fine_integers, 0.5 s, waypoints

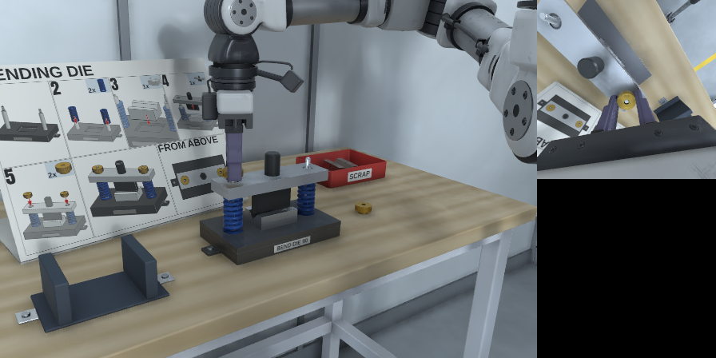R 612 179 847, 0 -1 -100, -89 46 0, 29. Base. Camera 1 538 1061, 78 -54 -31, -56 -83 2
61219,17881,84721,16319,-26770,78,2901,0,0,0

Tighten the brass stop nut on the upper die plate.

61301,18059,84708,-357,-31454,66,1601,3,6,-1
